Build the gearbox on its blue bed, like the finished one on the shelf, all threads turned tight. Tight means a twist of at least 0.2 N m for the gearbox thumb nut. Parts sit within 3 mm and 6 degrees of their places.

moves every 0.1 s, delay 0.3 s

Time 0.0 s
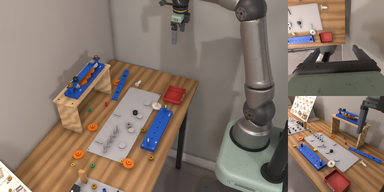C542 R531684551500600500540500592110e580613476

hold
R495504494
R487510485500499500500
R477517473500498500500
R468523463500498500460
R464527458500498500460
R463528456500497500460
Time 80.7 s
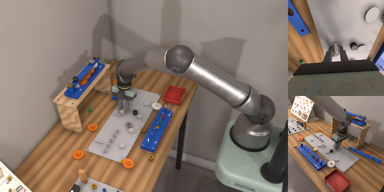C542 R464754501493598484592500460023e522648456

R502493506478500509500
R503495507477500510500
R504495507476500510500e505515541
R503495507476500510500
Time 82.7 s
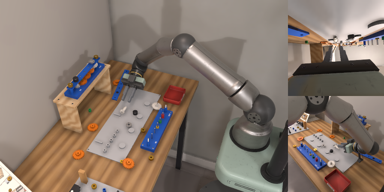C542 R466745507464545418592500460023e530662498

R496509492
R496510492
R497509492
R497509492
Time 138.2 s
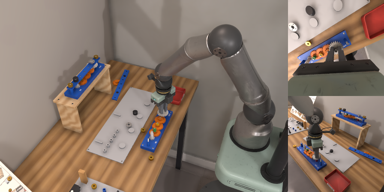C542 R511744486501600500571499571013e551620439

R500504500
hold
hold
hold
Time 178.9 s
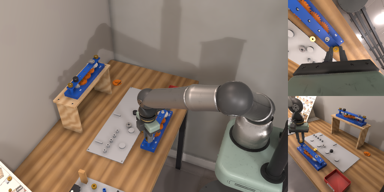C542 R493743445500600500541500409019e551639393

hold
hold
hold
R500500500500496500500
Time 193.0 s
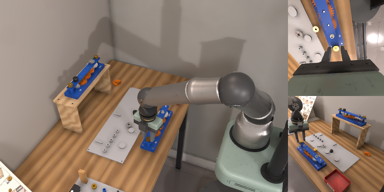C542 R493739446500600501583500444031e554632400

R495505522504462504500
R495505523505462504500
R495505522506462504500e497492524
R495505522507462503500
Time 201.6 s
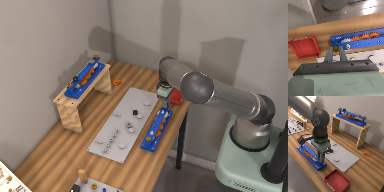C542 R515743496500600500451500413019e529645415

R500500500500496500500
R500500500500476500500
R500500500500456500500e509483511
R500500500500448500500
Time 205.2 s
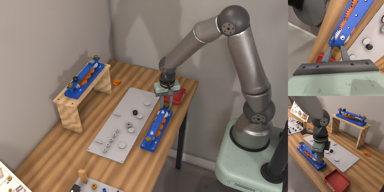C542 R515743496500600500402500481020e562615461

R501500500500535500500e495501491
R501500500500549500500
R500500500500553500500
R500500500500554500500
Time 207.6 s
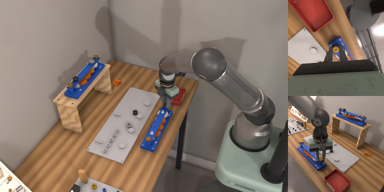C542 R515743496500600500547500412019e537634424

R501500500500554499500
R501500500500541499500
R501500500500519499500
R501500500500505500512
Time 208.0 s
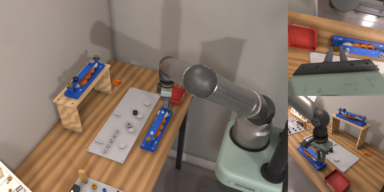C542 R515743496499600500465500406019e530644416

hold
hold
hold
R500500500500487499500
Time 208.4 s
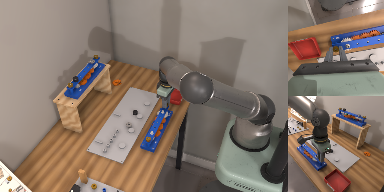C542 R515743496499600500450499413031e529646415

R500500500500465499500e507488507
R500499500500451500500
R500500500500447500500
R500500500500446500500e513479516
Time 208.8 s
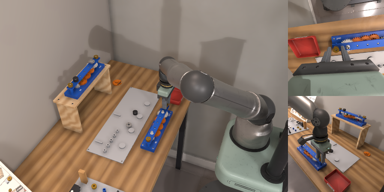C542 R515743496500600500464500407031e530645416

R500500501500446500500
R500499500500446500500
R500499500500446500500e516482518
R500500500500446500500
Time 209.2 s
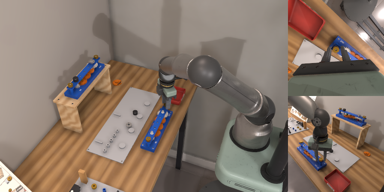C542 R515743496500600500544500410031e535636422

R500500500500446500500
R500500500500447500500e514486519
R500500500500447500500
R500500500500446500500
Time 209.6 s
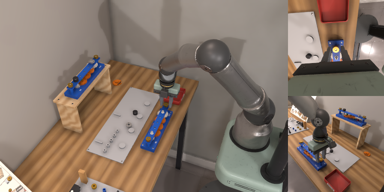C542 R515743496500600500598500483031e544625433

R500499500500446500500e512490518
R500500500500446500500
R500500500500446500500
R501500500500446500500
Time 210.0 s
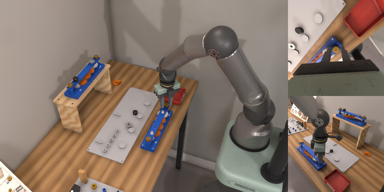C542 R515743496500600500585500553031e549621440

R500500500500446500500e508496513
R500500500500447499500
R500500500500447500500
R500499500500446500500
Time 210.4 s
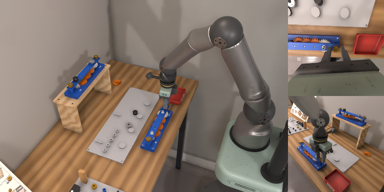C542 R515743496500600500508500600031e555617449

R500500500500446500500
R499500500500446500500
R500500501500447500500e506498509
R500500500500447500500
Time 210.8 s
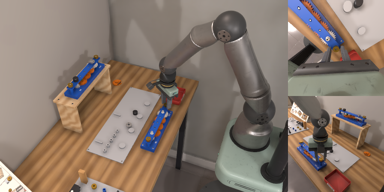C542 R515743496500600500439500579031e558616454

R500500499500446500500
R500500500500458500500
R500500500500480500500
hold
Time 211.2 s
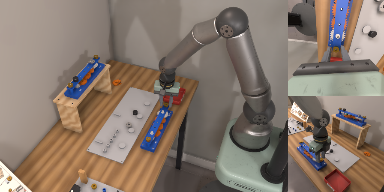C542 R515743496500600500400500499031e561615460

hold
R501500500500501500469
hold
R500501500
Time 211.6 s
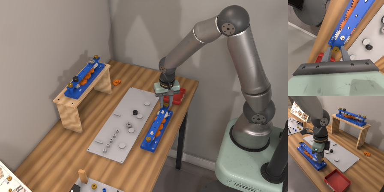C542 R515743496500600500402500481031e562615461

hold
R500501500500504500500
R500501500500523500500
R501501500500544500500e494501490
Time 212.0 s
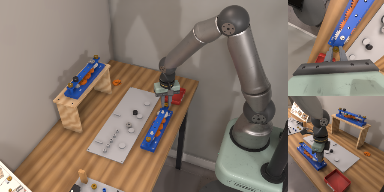C542 R515743496500600500402500481019e562615461

R501501500500553500500
R501501500500554500500
R501501500500554500500
R501501500500555500500e491503486
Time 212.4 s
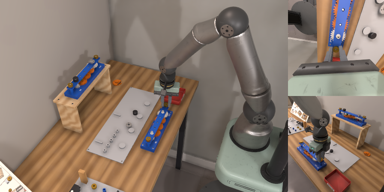C542 R515743496500600500403500526019e561615459

R501500500500555500500
R501500500500554500500
R501500500500554500500
R501500500500554500500e489506484
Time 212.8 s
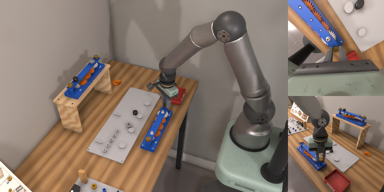C542 R515743496500600500454500589019e558616454

R501500500500555500500
R501500500500555500500
R501500500500554500500
R501500500500554500500e486510481
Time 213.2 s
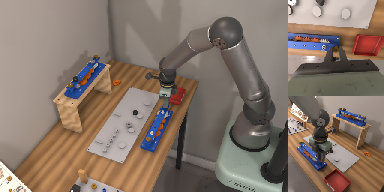C542 R515743496500600500535500594019e554618447

R501500500500555500500
R501500500500555500500
R501500500499554500500
R501500500500554500500e484517479
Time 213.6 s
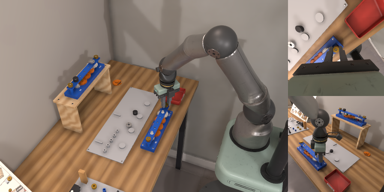C542 R515743496500600500593500537019e549621440

R501500500500554500500
R501500500500554500500
R501500500500555500500e483521478
R501500500500555500500
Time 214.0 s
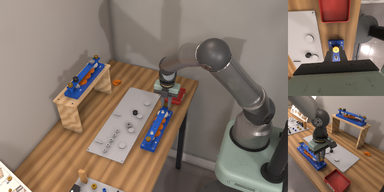C542 R515743496500600500590500456019e543627431

R501500500500554499500
R501500500500554499500
R500500500500554500500e485525483
R500500500500550500500
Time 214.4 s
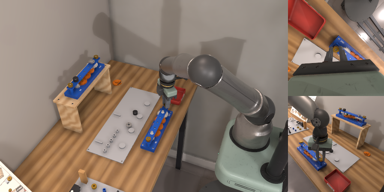C542 R515743496499600500527500404019e536635422

R500500500500531500500
R500500500500511500512
hold
hold
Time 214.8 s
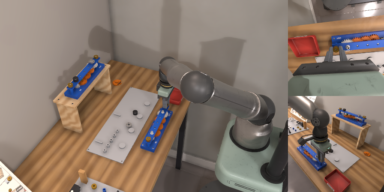C542 R515743496500600500452500413019e529646415

hold
R501500500500496500500
R501500500500477500500
R500500501500456500500e509484510
R500500501500447500500
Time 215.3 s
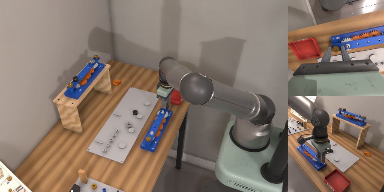C542 R515743496500600500450500413031e529646415

R499500499500446500500
R500499500500446500500
R500499500500446500500e513481517
R500500500500446500500
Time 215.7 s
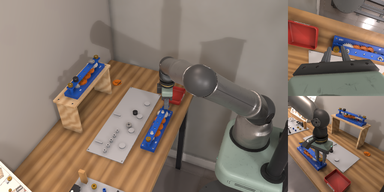C542 R515743496500600500504500400031e533640419

R500500499500446500500
R500500500500447500500
R500500500501446500500
R500500500500446500500e513487518
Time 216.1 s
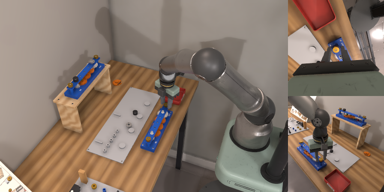C542 R515743496500600500577500436031e539631427

R500499500500446500500
R500500500500447500500
R500500500500447500500
R500500500500446500500e511493515
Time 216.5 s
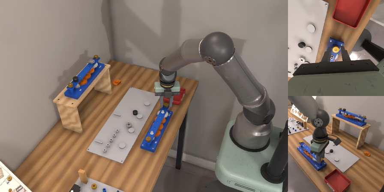C542 R515743496500600500597500524031e547622438

R500500500500446500500
R500500500500446500500
R500499501501446500500
R500499500501446500500
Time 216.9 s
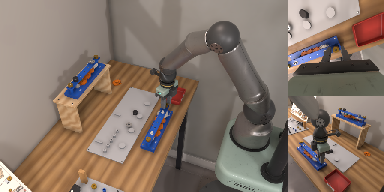C542 R515743496500600500548500588031e553619446

R500500499500447500500
R500501500500447499500e505498510
R500500500500446500500
R500500500500446500500
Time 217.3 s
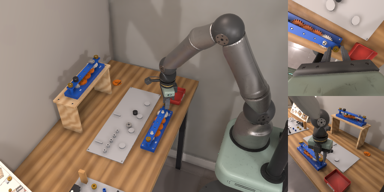C542 R515743496500600500476500597031e556617451

R501500501500446500500
R500500500500446500500
R500500500500450500500e505499507
R500500500500470500500
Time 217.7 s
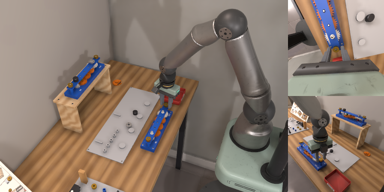C542 R515743496500600500412500548031e560616457

R500500500500490500500
R500499500
hold
hold
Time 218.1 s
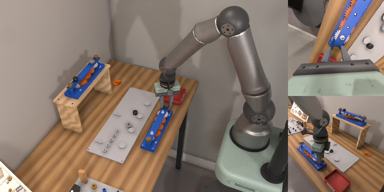C542 R515743496500600500402500483031e562615460

hold
R500501500500500500469
hold
hold
hold
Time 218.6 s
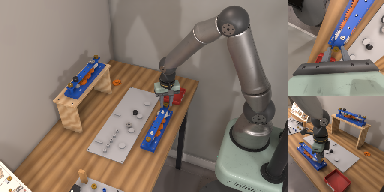C542 R515743496500600500402500481031e562615460

R501501500500513500500
R501501500500535500500
R501501500500549500500
R500501500500554500500
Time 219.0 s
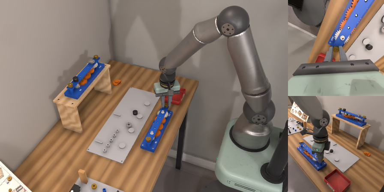C542 R515743496500600500402500481019e562615460

R500501500500555500500e491502487
R500501500500554500500
R500501500500554500500
R500501500500554500500
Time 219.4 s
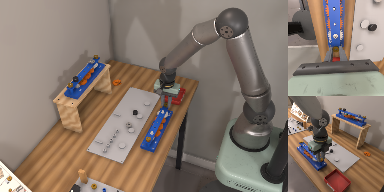C542 R515743496500600500411500545019e560616457

R500501500500554500500e490505485
R500501500500554500500
R500501500500554500500
R500501500500554500500e488507484
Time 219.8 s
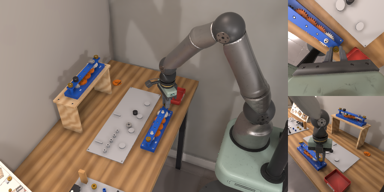C542 R515743496500600500474500597019e556617452

R500501500500554500500
R500501500500554500500e486509482
R500501500500554500500
R500500501500554500500e485512480
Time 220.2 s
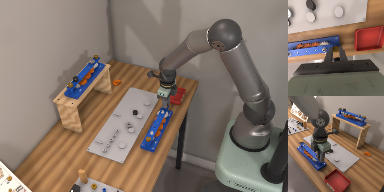C542 R515743496500600500554500584019e552619445

R501500501500554500500
R501500501500554500500
R501500501500554500500e484517479
R501500500500554500500
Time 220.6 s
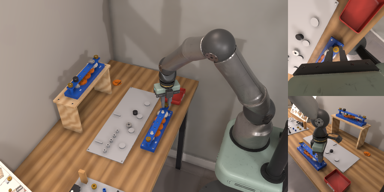C542 R515743496500600500599500517019e546623436

R501500500500554500500
R501500501500554500500
R501500501500554499500e483523479
R501500500500554499500
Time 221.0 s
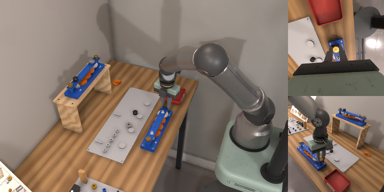C542 R515743496499600500579500438019e540630428

R501500500500554499500
R501500500500554499500e486524484
R501500500500541499500
R501500500500519500500
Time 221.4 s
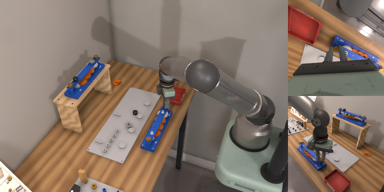C542 R515743496499600500507500400019e533639419

R501500500500505500512
hold
hold
hold
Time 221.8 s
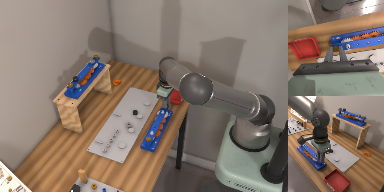C542 R515743496499600500451500413019e529646415

R500500500500487500500
R500500500500465500500
R500500501501451500500e510482511
R500500500501447500500
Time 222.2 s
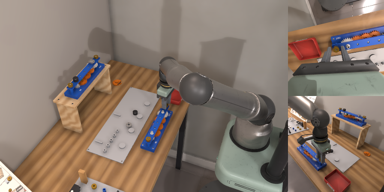C542 R515743496500600500450500413031e529646415

R500500500500446500500
R500500501500446500500
R500500500500446500500e514482517
R500499499500446500500
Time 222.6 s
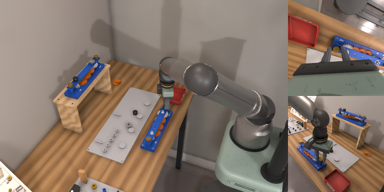C542 R515743496500600500514500401031e533639420

R500499500500446500500
R500500501500446500500
R500500500500446500500e513487518
R500500500501446500500
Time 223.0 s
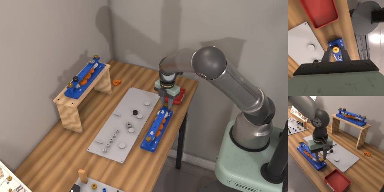C542 R515743496500600500588500453031e542628431

R500500500501446500500
R500500500500446499500
R500500500500447499500
R500499500500447500500e510493516
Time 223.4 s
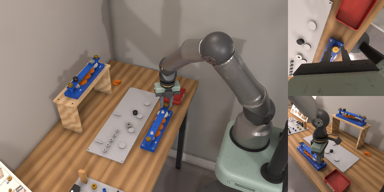C542 R515743496500600500597500524031e546623437

R500499500500446500500
R500500500500446500500
R500500500500447500500
R500500500500446500500
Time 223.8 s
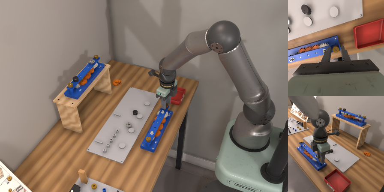C542 R515743496500600500548500588031e552619445

R500500500500446500500e507497511
R500500500500446500500
R500500499500446500500
R500500500500446500500
